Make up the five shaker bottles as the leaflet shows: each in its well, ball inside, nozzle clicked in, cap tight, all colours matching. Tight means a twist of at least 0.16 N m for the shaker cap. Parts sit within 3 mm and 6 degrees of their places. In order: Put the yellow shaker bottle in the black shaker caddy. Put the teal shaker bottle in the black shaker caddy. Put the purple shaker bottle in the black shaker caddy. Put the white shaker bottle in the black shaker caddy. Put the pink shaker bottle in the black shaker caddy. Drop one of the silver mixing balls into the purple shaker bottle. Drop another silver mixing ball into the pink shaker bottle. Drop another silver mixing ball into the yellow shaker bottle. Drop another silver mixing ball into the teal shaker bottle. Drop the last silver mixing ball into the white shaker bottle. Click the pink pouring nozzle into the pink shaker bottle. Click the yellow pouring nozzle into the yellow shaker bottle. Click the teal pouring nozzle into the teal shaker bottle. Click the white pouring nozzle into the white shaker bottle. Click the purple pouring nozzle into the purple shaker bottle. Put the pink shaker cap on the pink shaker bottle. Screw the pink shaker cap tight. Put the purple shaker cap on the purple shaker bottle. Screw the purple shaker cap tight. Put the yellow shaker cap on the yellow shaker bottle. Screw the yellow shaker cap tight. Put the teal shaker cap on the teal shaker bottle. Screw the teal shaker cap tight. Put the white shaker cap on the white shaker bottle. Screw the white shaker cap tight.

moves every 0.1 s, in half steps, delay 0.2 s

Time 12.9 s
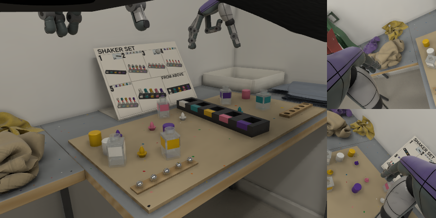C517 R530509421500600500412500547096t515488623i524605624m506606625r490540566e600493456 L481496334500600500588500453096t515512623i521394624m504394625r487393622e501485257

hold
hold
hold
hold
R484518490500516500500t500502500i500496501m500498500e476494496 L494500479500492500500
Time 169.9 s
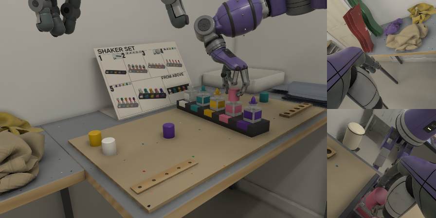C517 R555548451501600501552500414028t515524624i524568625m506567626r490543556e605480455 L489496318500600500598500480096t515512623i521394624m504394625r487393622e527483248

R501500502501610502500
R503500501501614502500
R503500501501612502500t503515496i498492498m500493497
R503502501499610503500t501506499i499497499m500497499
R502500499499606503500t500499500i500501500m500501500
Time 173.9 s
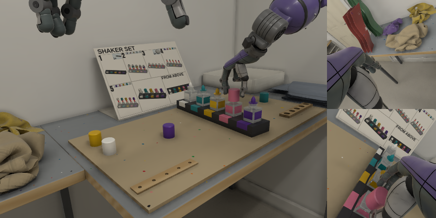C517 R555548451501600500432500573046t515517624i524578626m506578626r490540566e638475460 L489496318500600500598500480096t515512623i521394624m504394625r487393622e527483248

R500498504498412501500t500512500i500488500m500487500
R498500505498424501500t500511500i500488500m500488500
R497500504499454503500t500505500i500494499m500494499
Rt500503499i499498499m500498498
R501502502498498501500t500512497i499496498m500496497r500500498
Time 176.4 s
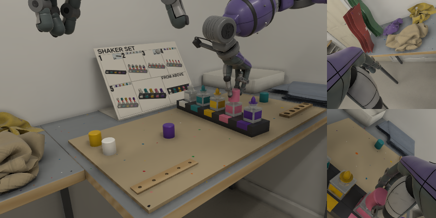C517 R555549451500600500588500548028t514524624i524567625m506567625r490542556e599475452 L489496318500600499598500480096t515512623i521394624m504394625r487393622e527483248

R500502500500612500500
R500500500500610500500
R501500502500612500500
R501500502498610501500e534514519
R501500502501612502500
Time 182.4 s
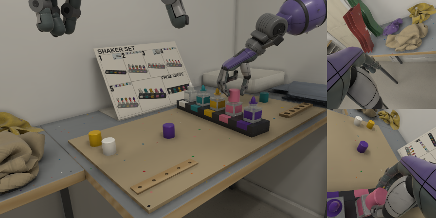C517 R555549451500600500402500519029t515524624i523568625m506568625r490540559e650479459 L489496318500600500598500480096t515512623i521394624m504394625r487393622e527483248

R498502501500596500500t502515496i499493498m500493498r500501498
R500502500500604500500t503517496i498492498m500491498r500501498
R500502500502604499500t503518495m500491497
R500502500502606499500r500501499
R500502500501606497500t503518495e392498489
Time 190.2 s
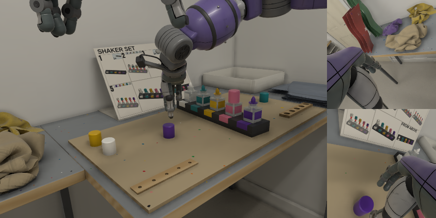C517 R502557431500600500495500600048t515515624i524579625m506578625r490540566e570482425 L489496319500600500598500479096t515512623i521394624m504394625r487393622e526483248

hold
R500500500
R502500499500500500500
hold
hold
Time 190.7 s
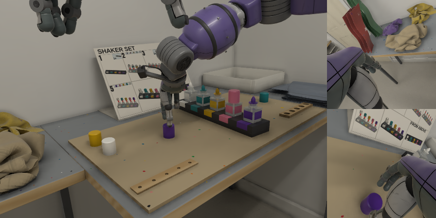C517 R501562431500600500494500600048t515515624i524579625m506578625r490540566e570484424 L489496319500600500598500479096t515512623i521394624m504394625r487393622e526483248

R499510498
R498522496
R497528495
R497524495t500503500i500497500m500497500
R501518497t500508500i500491500m500491500
R503512501t500512500i500488500m500488500
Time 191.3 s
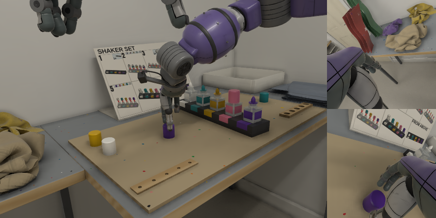C517 R500566430500600500494500600048t515515624i524579625m506578625r490540566e569487423 L489496319500600500598500479096t515512623i521394624m504394625r487393622e526483248

Rt500511500i499488500m500488500
Rt500505500i499494500m500494500
Rt501503499i499498499m500498499
Rt501511497i499496498m500496497r500500498
R502498499t502519494i499493497m500493496r500500497
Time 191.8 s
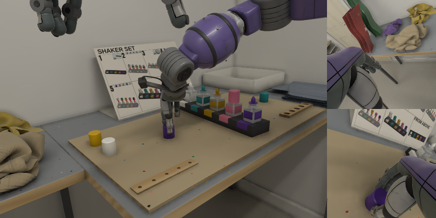C517 R501568430500600500494500600030t515523625i524568626m506568626r490540566e569488423 L489496319500600500598500479096t515512623i521394624m504394625r487393622e526483248

R511480499i499492498
R523460502500498500500t501518495i499490498m499491497r500500497
R547450501500484500500m499490497r500500497e545460563
R568448502500468500500t501517496e568454582
R583452506500460500500r500500497e580450585
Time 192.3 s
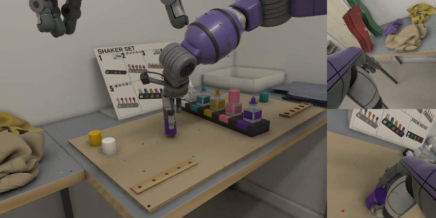C517 R504563430500600500492500600028t515525624i524568625m506568625r490540562e573483429 L489496319500600500598500479096t515512623i521394624m504394625r487393622e526483248

R584458507499458498500
R583464506499460498500r500501497
R580462507499460498500
R577462506499460498500
R575458507499460498500m500492497r500501499
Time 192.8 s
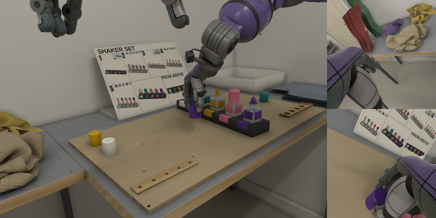C517 R525551431499600500458499591028t515524624i524568625m506567625r490541558e595471448 L489496319500600500598500479096t515512623i521394624m504394625r487393622e526483248

R580458507499460498500
R580462505499460498500
R583462506499460498500t501518495r499501499
R580464507499460498500e633520521
R581474511499460498500e642540512
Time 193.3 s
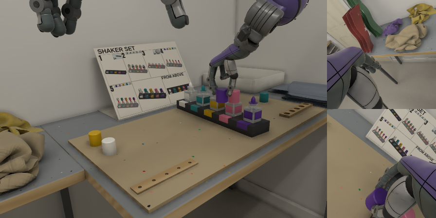C517 R545541433500600500428500570028t515525624i524568625m506567625r490542557e624466458 L489496319500600500598500479096t515512623i521394624m504394625r487393622e526483248

R581486511500460500500e643554500
R559508506500468500500
R534524501499478498500
R513522498499488498500
hold
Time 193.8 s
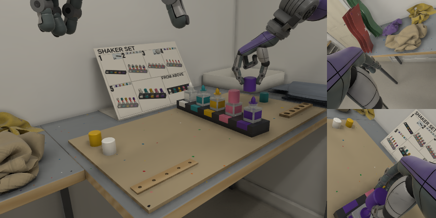C517 R563538435500600501410499543028t514525624i524567625m506567625r489543556e653477458 L489495319500600500598500479096t515512623i521394624m504394625r487393622e526483248

hold
hold
R501504502
R503514501
R504524500
R504532500
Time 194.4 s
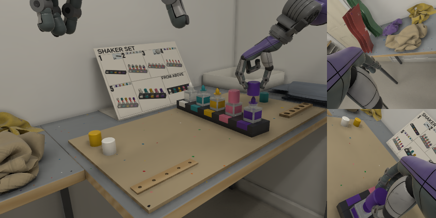C517 R564540435500600500408500540028t514525624i524567625m506567625r489543556e654477458 L489496319500600500598500479096t515512623i521394624m504394625r487393622e526483248

R503530501500524500500
R500520500499564498500
R497506499500594500500
R497506499500604500500
R498504501502610499500
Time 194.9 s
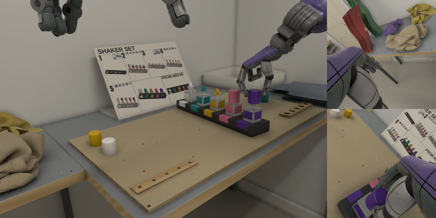C517 R565546435500600499423501564028t514525624i524567625m506567625r489543556e642478460 L489495319499600500598500479096t515512623i521394624m504394625r487393622e526483248

R498500501502608499500
R500498500502606499500
R500500500501606497500
R500502500501608497500t503518495i498490497
R500504500501608497500
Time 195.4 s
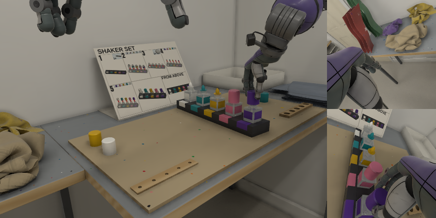C517 R565547435499600499508501600028t514525624i524567625m506567625r489543556e615480458 L489496319500600500598500479096t515512623i521394624m504394625r487393622e526483248

R500504500502606499500
R500504500500606500500
R500504500500606500500
R501502502499608498500
R501502502499606498500
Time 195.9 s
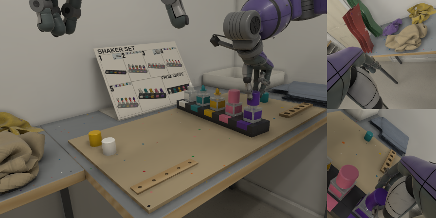C517 R565547435500600500586500551028t513524624i524567625m506567625r489543556e605486454 L489496319500600500598500479096t515512623i521394624m504394625r487393622e526483248

R501504502500606500500
R501504502501606502500
R501502502500606500500
R501502502498608501500
R501504502498608501500t505519496i498491498
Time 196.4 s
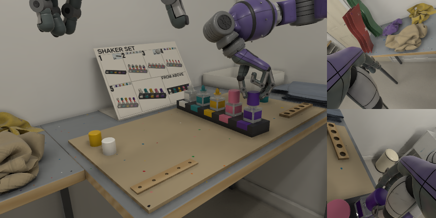C517 R565547435500600501592500460028t513524624i524567625m506567625r489543556e611489456 L489496319500600500598500479096t515512623i521394624m504394625r487393622e526483248

R503504501501608502500
R503502501501608502500
R503504501500608500500
R501504502498606501500
R501504502501606502500
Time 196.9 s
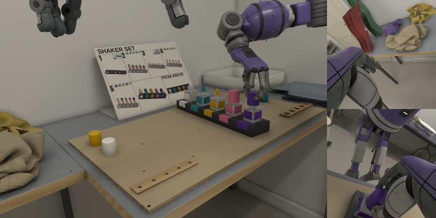C517 R565547435501600501520500402028t514525624i524567625m506567625r489543556e630490460 L489496319500600500598500479096t515512623i521394624m504394625r487393622e526483248

R503504501501606502500t502511498i499494499m500495499
R503502501501608502500t500502500i500499500m500499500
R503502501501596502500t500499500i500501500m500501500
R502502499499556503500t500498500i500501500m500501500
R502502499499518503500t501498500i500502500m500502500
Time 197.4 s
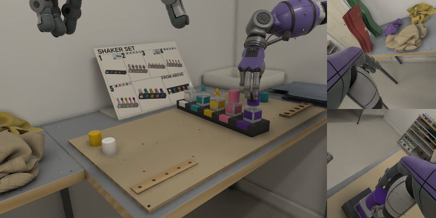C517 R565547435502600500432501427030t514524625i524568626m505568625r489543556e652488458 L489496319500600500598500479096t515512623i521394624m504394625r487393622e526483248

Rt501498500i500503500m500502500
Rt501494500i500508500m500507500r500499503
R500500500m500507500r501498506
Rm501505500r501497507
Rr500499506
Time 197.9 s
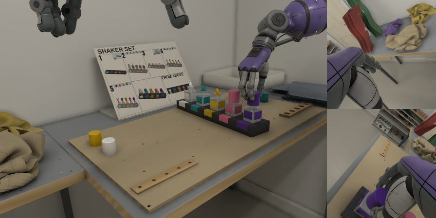C517 R565548435501600499422500438040t514519625i524575626m505574625r489542557e655488458 L489496319500600500598500479096t515512623i521394624m504394625r487393622e526483248

R498500501501492502500r500500504
R501500502500456500500
R501500502502416499500r500500502
R498500501500392500500
R498500501500388500500e399508508
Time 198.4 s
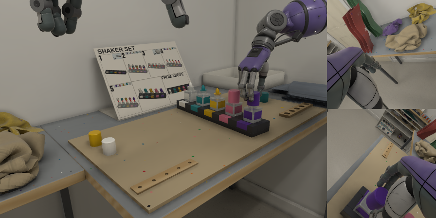C517 R566548435500600500435500424046t515516625i524577626m506577625r490540565e649489459 L489495319500600500598500479096t515512623i521394624m504394625r487393622e526483248

R500500500499388498500
R500500500500388500500
R499502498500388500500
R497500499502386499500
R497500499504386498500e416484484
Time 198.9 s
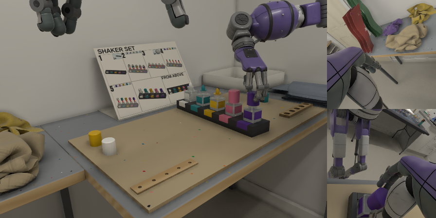C517 R565548435499600499528500404046t515516625i524577626m506577625r490540566e624492459 L489496319500600500598500479096t515512623i521394624m504394625r487393622e526483248

R497500499502388499500e422454483
R499498498502388499500e430428481
R500498500502388499500e439414477
R501498502502388499500e453424477
R501498502502388499500e468444480
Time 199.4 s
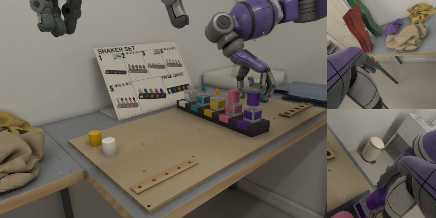C517 R565548435499600499593500463046t515516625i524577626m506577625r490540566e609484456 L489496319500600500598500479096t515512623i521394624m504394625r487393622e526483248

R502500499502388499500
R499498498500388500500
R499502498500388500500
R500500500500388500500e526478507
R500500500500390500500
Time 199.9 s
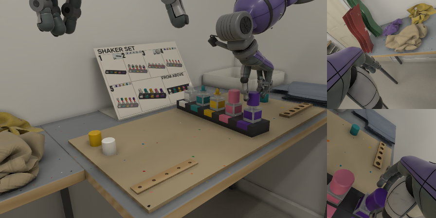C517 R565548435500600500575500567046t515516625i524577626m506577625r490540566e604471453 L489496319500600500598500479096t515512623i521394624m504394625r487393622e526483248

R502500499500390500500e557492521
R502500499500388500500
R502500499500388500500e607524532
R500500500500390500500e631544529 Le497504504
R500502500498390501500e650558519 Le502496499
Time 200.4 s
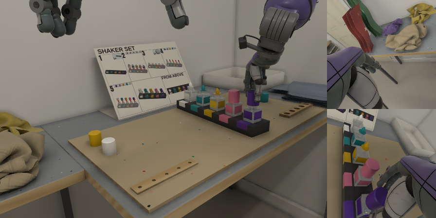C517 R565548434500600500485500599046t515516625i524577626m506577625r490540566e621470458 L489496319500600500598500479096t515512623i521394624m504394625r487393622e526483248

R499500503499390503500e653552502
R502500504499390503500t500503500i500496500m500497500
R502502504498400501500t500509500i500491500m500491500
R499500503498408501500t500512500i500487500m500488500
R497498504499430503500t500511500i500493500m500490500
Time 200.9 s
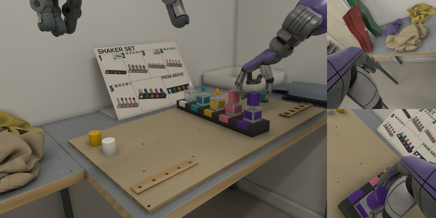C517 R565548434501600500409501542043t515517625i524575626m506575625r490540566e654480458 L489496319500600500598500479096t515512623i521394624m504394625r487393622e526483248

R497498504497464504500t500500499m500499500
Rt500507498i499496498m500498498r500500499
R501500502t501515496i499493498m500494497r500500497
R501500502500500500500t501520494i498491497m499492496
Rt501519495r500500497
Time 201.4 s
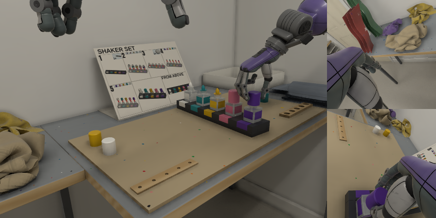C517 R565548434500600500400500503030t515523624i524568626m506568625r490540566e658481457 L489496319500600500598500479096t515512623i521394624m504394625r487393622e526483248

Ri498489497m500491497r500500497
hold
R500500500499516498500r500500497
R502500499499552498500e486510503
R503500501499582498500r500501497
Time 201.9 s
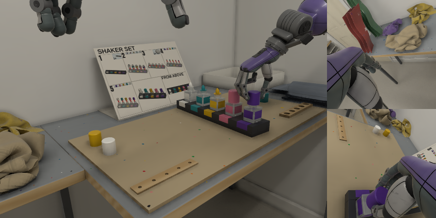C517 R565548435500600500400500503028t515525624i524568625m506568625r490540561e658481457 L489496319500600500598500479096t515512623i521394624m504394625r487393622e526483248

R501500502500602500500
R498498501503608501500
R497500499502610499500r500501498
R497500499502612499500e360494502
R498500501502612499500
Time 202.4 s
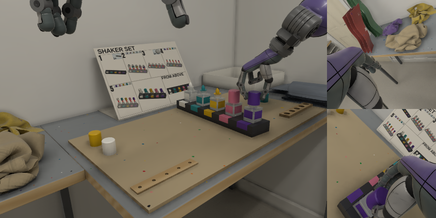C517 R565548435500600499432501573028t514525624i524567625m506568625r490541558e639483460 L489496319500600500598500479096t515512623i521394624m504394625r487393622e526483248

R498498501503612496500e377492483
R502500499500614496500e386468474
R502500499503612496500e402444469
R500498500503612496500e421440468
R500496500501612497500e440452469
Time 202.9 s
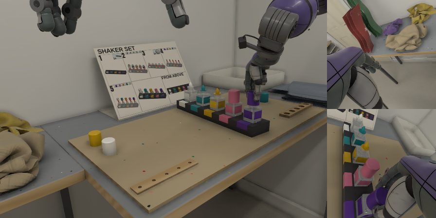C517 R565549435500600499524501597028t513525624i524567625m507568625r490542556e610477456 L489496319500600499598500479096t515512623i521394624m504394625r487393622e526483248

R500498500501612497500t504518496r500501500
R500498500502614499500
R500502500499612498500e499518503
R501500502500610500500
R501500502500610500500
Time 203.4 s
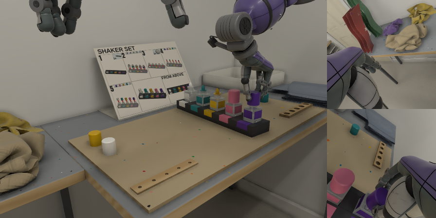C517 R565548435500600500595500531028t514524624i524567625m507568625r490543556e602474452 L489496319500600500598500479096t515512623i521394624m504394625r487393622e526483248

R501500502500610500500
R499500503500612500500
R498502501500612500500
R500500500500612500500
R503500501500610500500
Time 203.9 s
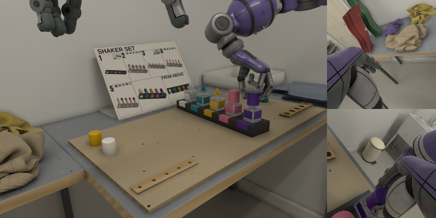C517 R565548435500600500578500437028t514524624i524567625m506568625r490543556e612478457 L489496319500600500598500479096t515512623i521394624m504394625r487393622e526483248

R503500501500610500500t504519495i499490498
R501500502500612500500e602498512
R501500502501610502500
R501500502501612502500t503514497i499493498m499493498
R503500501501608502500t501505499i499498499m500498499
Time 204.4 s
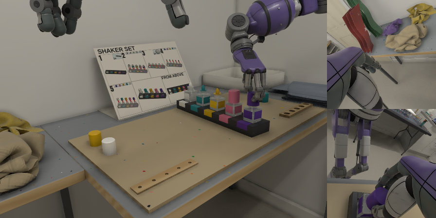C517 R565549435501600500500500400028t514524624i524567626m507568625r490543556e630479460 L489496319500600500598500479096t515512623i521394624m504394625r487393622e526483248

R503500501501602502500t500499500i500501500m500501500
R500500500501570502500t500499500i500501500m500501500
Rt500498500i500502500m500502500
R499500498501506502500t500498500i500502500m500502500
Rt500495500i499507500m500505500r500499501
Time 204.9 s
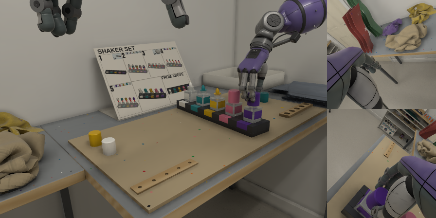C517 R565549435502600499422501438032t514523624i525569626m506570625r490543556e652480459 L489496319500600500598500479096t515512623i521394624m504394625r487393622e526483248

Rt501494500i499508500m500506500r500499505
Ri499506500m500505500r500497506
Rt501498500r500498507
R500500500500496500500r500499505
R501500502500464500500
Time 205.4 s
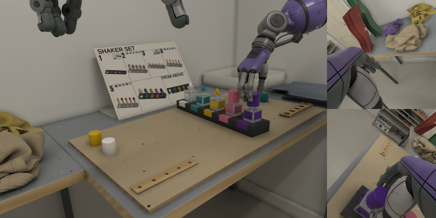C517 R565549435501600500421500438045t514517624i524577626m506576625r490541560e652480459 L489496319500600500598500479096t515512623i521394624m504394625r487393622e526483248

R501500502500422500500r500500502
R498500501500396500500
R496500497498386501500
R498500496498388501500
R499500498500386500500
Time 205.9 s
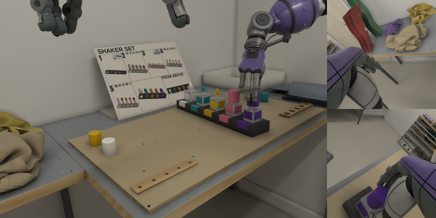C517 R565548435500600500466500406046t515516624i523578626m506577625r490540566e637480460 L489496319500600500598500479096t515512623i521394624m504394625r487393622e526483248

R500500500502388499500
R500500500502386499500e402490482
R500502500501386497500e415480477
R500500500502386499500
R500500500502390499500
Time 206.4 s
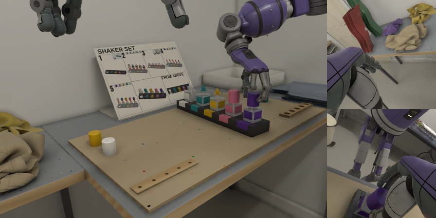C517 R565549435500600499561500421046t515516624i523578626m506577625r490540566e613479457 L489496319500600499598500479096t515512623i521394624m504394625r487393622e526483248

R500500500502388499500e453488481
R500500500502388499500
R500498500502388499500e475468486
R501498502500390500500
R500500500500390500500
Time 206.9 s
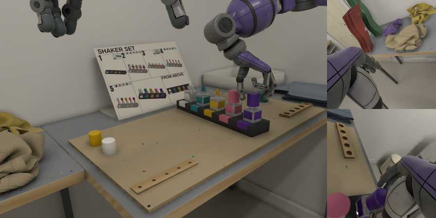C517 R565549435500600499600500509046t515516624i523578626m506577625r490540566e603475453 L489496319500600500598500479096t515512623i521394624m504394625r487393622e526483248

R502502499500386500500e513480503
R501500497501388502500
R500500500500388500500
R501500502500392500500e551482517
R501498502498390501500
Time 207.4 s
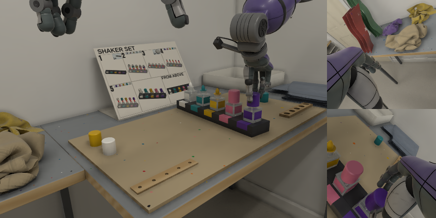C517 R565549435500600500554500584046t515516624i523578626m506577625r490540566e605470453 L489496319500600500598500479096t515512623i521394624m504394625r487393622e526483248

R502498499498390501500e603516531
R502498499498390501500e631548531 Le500502500
R501500502498390501500e648558520
R499500503499388503500e654554504
R499500503499392503500t500502500i500498500m500498500
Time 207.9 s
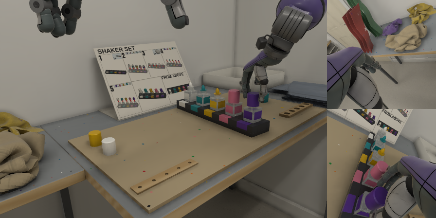C517 R565548434501600499450501587046t515516624i523578626m506577625r490540566e635475460 L489496319500600500598500479096t515512623i521394624m504394625r487393622e526483248

R502500504499398503500t500507500i500492500m500493500
R502502504498408501500t500512500i500487500m500488500
R499500503499422503500t500512500i500488500m500489500
R497498504497456504500t500502499i500499499m500500499
Rt501508497i499498498m500499498r500500498
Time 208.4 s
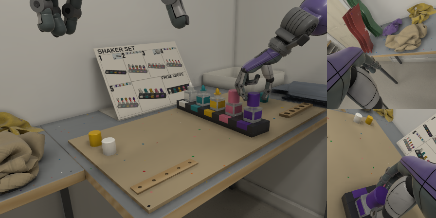C517 R565549435502600501401501515031t515523625i524569626m506569626r490540566e658481457 L489496319500600500598500479096t515512623i521394624m504394625r487393622e526483248

Rt501516495i499495497m500496497r500500497
Rt501516496i499492498m500493497
Rt501516496i499490498m500491497r500500497
R500500500499510498500r500500497
R500502500499542498500
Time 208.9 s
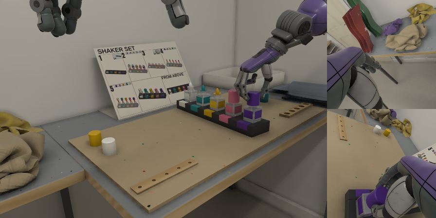C517 R565548435500600500400500502029t515526624i524569625m506569625r490540563e659481457 L489496319500600500598500479096t515512623i521394624m504394625r487393622e526483248

R498502501502574499500r500501497e470516508
R498500501502594499500
R500500500500606500500
R498498501503612501500r500501497
R498500501502612499500e367498506
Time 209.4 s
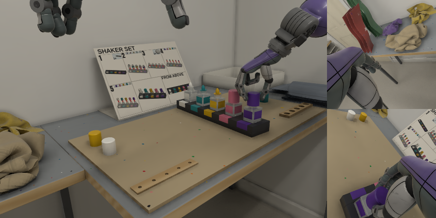C517 R565549435501600499415502553028t514525624i524569625m507569625r490541559e648483459 L489496319500600500598500479096t515512623i521394624m504394625r487393622e526483249

R498498501502612499500
R500500500503612496500t503516496r500501499e372492485
R499500498503612496500e379468477
R499498498503612496500e394446470
R500498500503612496500e412436466
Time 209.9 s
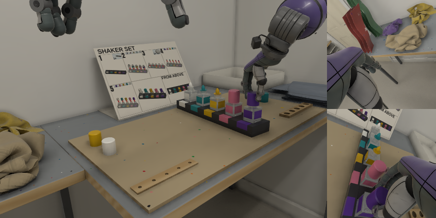C517 R565549435500600498489502599028t514525624i524568625m507569625r490542556e623483459 L489496319500600500598500479096t515512623i521394624m504394625r487393622e526483249

R501498502501612497500e436454469
R501498502501612497500
R501498502501612497500
R500500500499614498500e493518499
R500500500499612498500
